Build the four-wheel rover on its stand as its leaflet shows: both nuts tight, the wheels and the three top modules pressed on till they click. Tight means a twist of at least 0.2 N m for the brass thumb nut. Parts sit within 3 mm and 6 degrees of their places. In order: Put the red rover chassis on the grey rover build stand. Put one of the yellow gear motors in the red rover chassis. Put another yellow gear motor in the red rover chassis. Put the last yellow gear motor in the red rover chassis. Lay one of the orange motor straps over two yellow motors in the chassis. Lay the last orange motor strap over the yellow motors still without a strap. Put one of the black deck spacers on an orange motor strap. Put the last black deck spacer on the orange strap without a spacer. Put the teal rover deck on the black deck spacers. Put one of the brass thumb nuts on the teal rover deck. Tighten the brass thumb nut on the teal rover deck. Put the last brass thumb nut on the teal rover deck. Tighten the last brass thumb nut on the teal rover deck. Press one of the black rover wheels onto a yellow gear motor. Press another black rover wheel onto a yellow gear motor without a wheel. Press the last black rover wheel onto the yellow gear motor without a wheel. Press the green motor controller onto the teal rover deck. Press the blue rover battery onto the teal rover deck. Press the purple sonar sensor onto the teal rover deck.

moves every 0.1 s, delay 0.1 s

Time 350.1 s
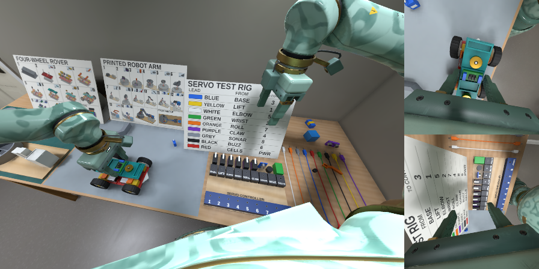C552 R546571323497600496509496401071e615529299 L429610301498600498482498402055e377527260

R505496504502500498500e501491497
R505498503e501493497
R503498502501500499500e500494498
R503498501
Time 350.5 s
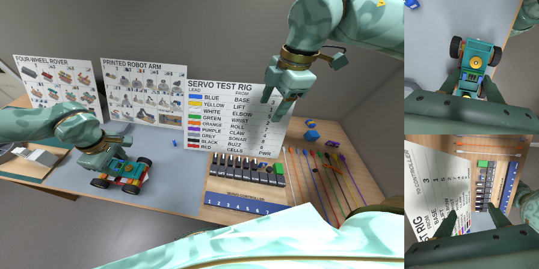C552 R549569325499600498509499400071e615526297 L429610301498600498482498402055e377527259

R501499501501500499500
hold
hold
R500499499
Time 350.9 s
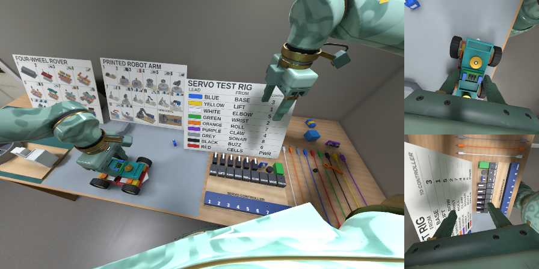C552 R549569326500600500509500400071e615525297 L429610301498600498482498402055e377526259

hold
L500498499
L500491499
L499484499
L496485498
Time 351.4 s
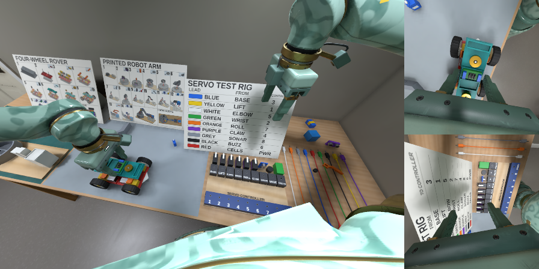C552 R549568326500600500509500400071e615525297 L429607301498600498482498402055e377525258

L490490496
L477495492
L464497488
L454497484
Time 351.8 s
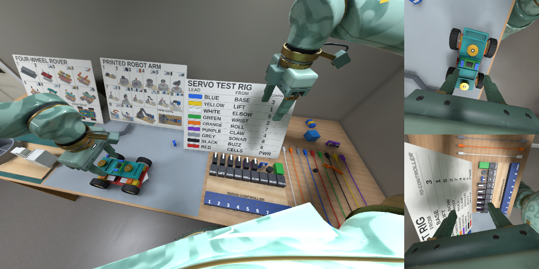C552 R549569326500600500509500400071e615525297 L420604298499600499482498402055e372524249

L448497481500500500500e478515449
L449497481e482520450
L454498482
L467499487
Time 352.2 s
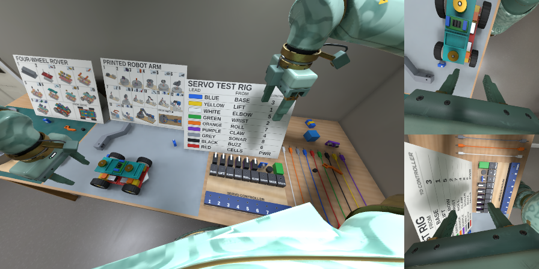C552 R549569326500600500509500400071e615525297 L399603290499600499482499402055e364530228

L479499492e496509482
L490499497e497506492
hold
hold
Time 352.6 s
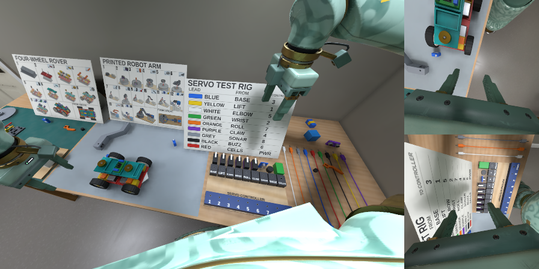C552 R549568326500600500509500400071e615525297 L393602288499600499482499402055e363532223

hold
hold
B498494500
B494484500
B489475499
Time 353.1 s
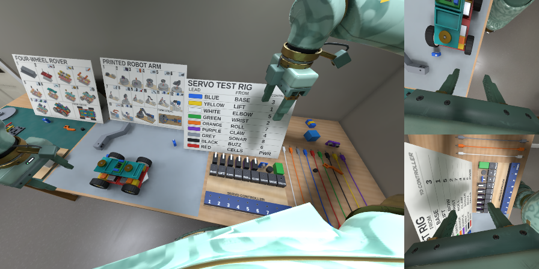C552 R549568326500600500509500400071e617525297 L394603288499600499482498402055e366532223

R505500499 B486467498
B485463498
B485462499
B486466499
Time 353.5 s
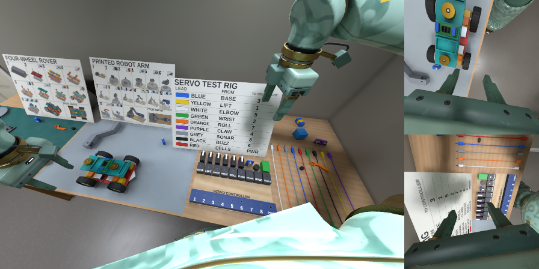C552 R549568326500600500509500400071e617525297 L393602288499600499482498402055e365532223

B488473499
B492482499
hold
hold
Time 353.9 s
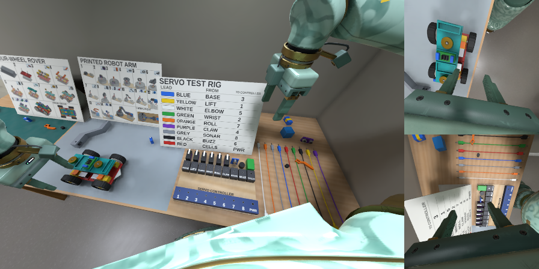C552 R549568326499600500509500400071e614525297 L393602288498600499482498402055e363532224

hold
hold
hold
hold
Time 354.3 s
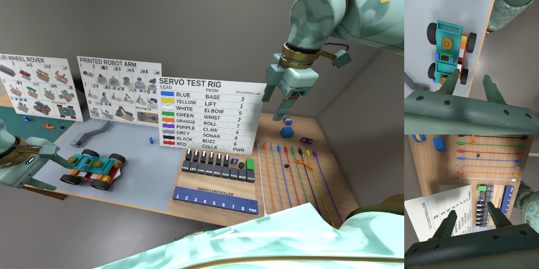C552 R549568326500600500509500400071e615525297 L393602288499600499482498402055e363532224

hold
hold
hold
R506503504500500500479
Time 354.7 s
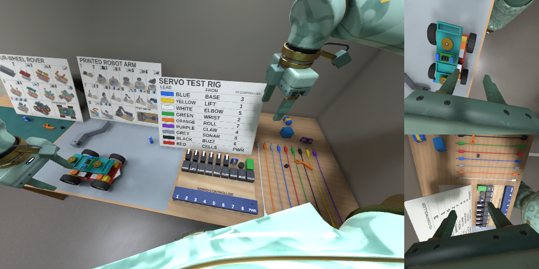C552 R549568326500600500509500400071e615525297 L393602288499600499482498402055e364532223

R513508509
R523515518
R532521526
R538526530
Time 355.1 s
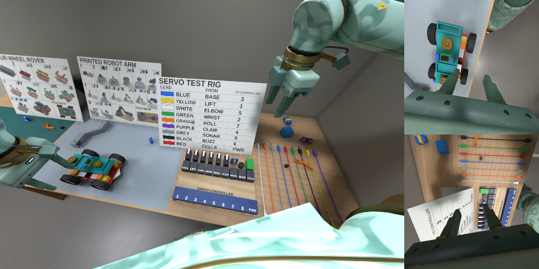C552 R556573331500600499509499400050e619528294 L393602288499600499482498402055e364532223

R541528531
R542529532
R542528533
R542527533
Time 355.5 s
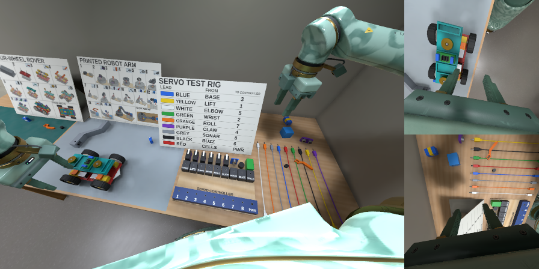C552 R573585345499600499509499400050e622533291 L393602288499600499482498402055e363532223

R542528533501500500500
R542529533
R541529534
R541528534e488505515
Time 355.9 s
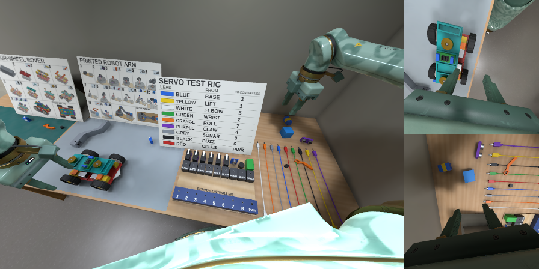C552 R591597359499600499509499400050e620537294 L393602288499600499482498402055e363532223

R541527533
R539525530
R535524527
R525523520
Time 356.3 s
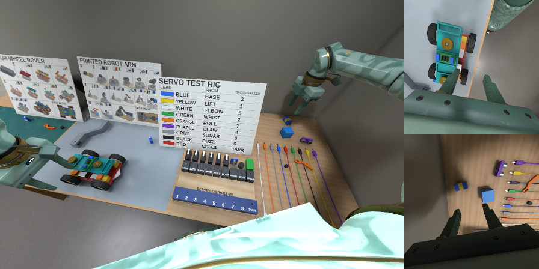C552 R608609372499600499509499400050e612541302 L393602288499600499482498402055e363532224

R515522513
R507524507
R502525503
R500521500
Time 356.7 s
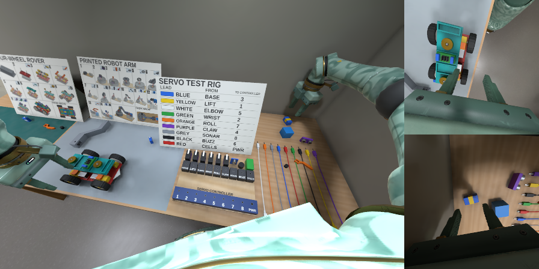C552 R613619377499600499509499400050e605547307 L393602288499600499482498402055e363532224

R500513500
R500506500
hold
hold
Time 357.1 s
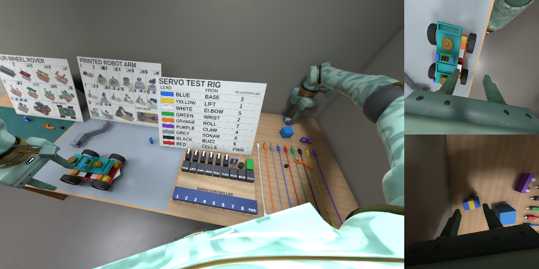C552 R613624377499600499509499400050e605549307 L393602288499600499482498402055e363532223

hold
R501507499500499500500
R501514500500498500500
R501518500
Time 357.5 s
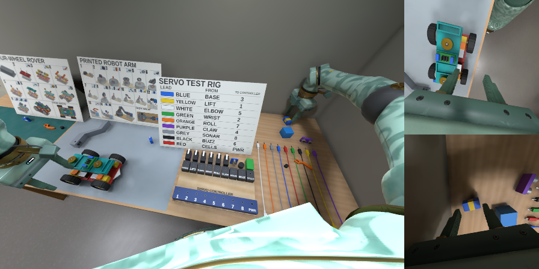C552 R614627377499600499511500401050e603551308 L393602288499600499482498402055e363532224

R500518500
R500515499
R500510499
hold
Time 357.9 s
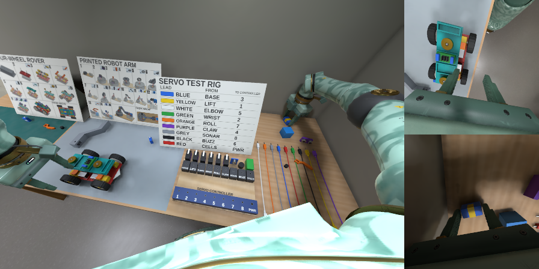C552 R614634377499600499511499401050e600555309 L393602288499600499482498402055e363532223

R500501500
hold
R500499500500500500484
hold
hold
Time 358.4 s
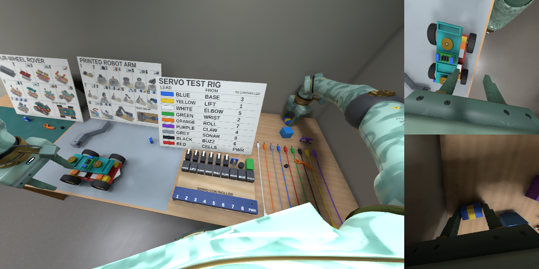C552 R614634377499600499511499401043e600555309 L393602288499600499482498402055e363532223

hold
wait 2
R500492500
R500482500
R500466499
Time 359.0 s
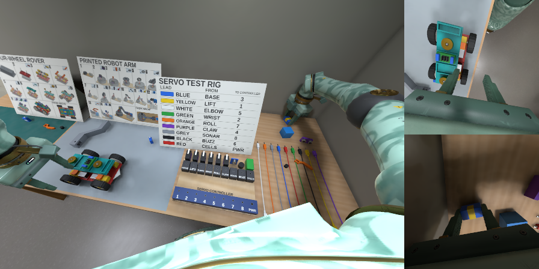C552 R614631377499600500511500401043e602553309 L393602288499600498482498402055e363532223

R499454498
R494449494
R488450488
R480454478
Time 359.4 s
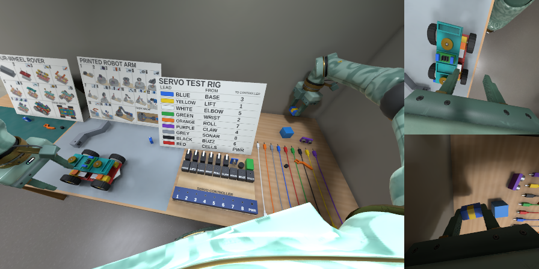C552 R611611375500600500511500401043e611542303 L393602288499600498482498402055e363532223

R473458470
R469462465
R467464465
R466465465
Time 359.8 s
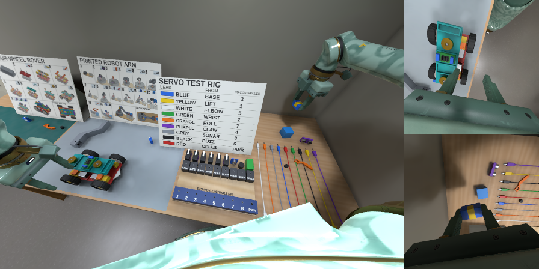C552 R599594362500600501511501401043e621535292 L393602288499600498482498402055e363532224

R466464465
R466463466
R467463468
R467463469
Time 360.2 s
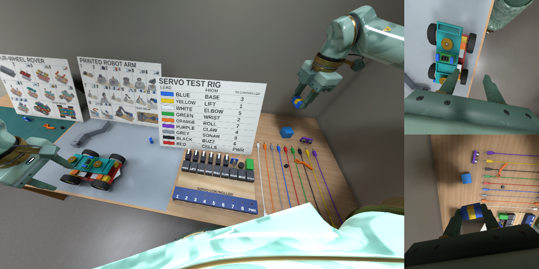C552 R585579348500600501511501401043e624532286 L393602288499600498482498402055e363532224

R468464468
R469465467e497485500
R471468469e497485501
R478476476
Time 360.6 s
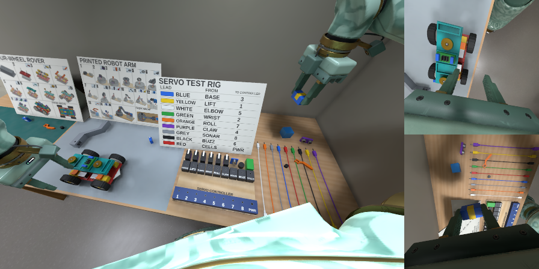C552 R572564334500600500511500401043e624527286 L393602288499600498482498402055e363532224

R486485485
R493493493
hold
R500499499
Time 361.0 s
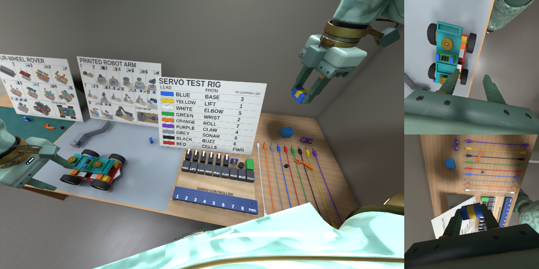C552 R568560330499600499511499401043e623525287 L393602288499600499482498402055e363532223

hold
B500500501
B503505509
B508514525
B513523542
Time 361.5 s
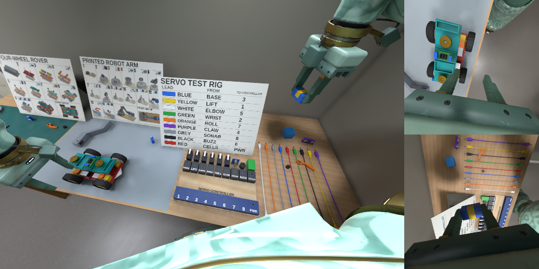C552 R568561330498600500511500401043e622525287 L393602288498600499482498402055e362532224

B517530555
B520534564
B520536567
B519535564
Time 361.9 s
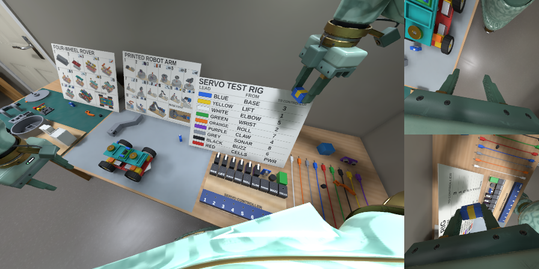C552 R568560330499600499511499401043e623525286 L393602288499600498482498402055e363532223

B517531556
B514524544
B509514527
hold
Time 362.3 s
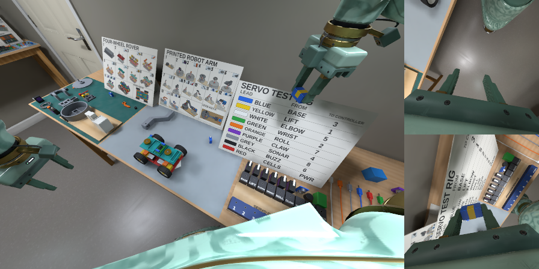C552 R569560330500600499511499401043e624525286 L394603288499600499482498402055e365532223

R504500499
hold
hold
hold
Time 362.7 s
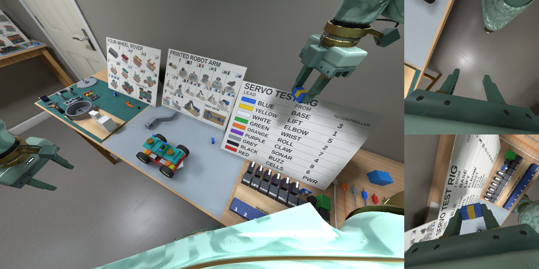C552 R568560330499600499511499401043e623525287 L393602288499600499482498402055e363532223

hold
hold
R489503492500495500500
R474507484500488500500
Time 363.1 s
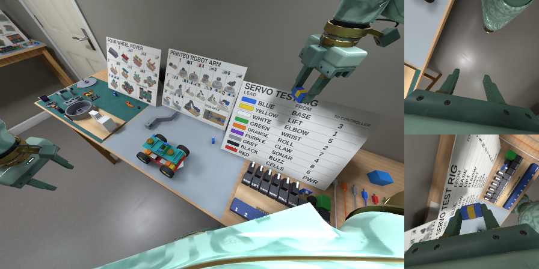C552 R567561329499600499514499401043e623525287 L393602288499600499482498402055e363532223

R457513483500478500500
R446518487500469501500
R441522492500463501500
R441523497500461501500
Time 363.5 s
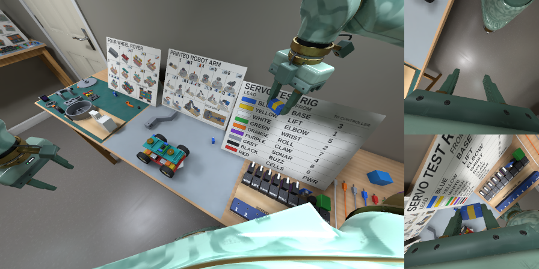C552 R546568324501600499553499415043e613524299 L393602288499600499482498402055e363532224

R441522500500461501500
R440521500500461501500e451497534
R439521500500461501500
R438522500500460501500
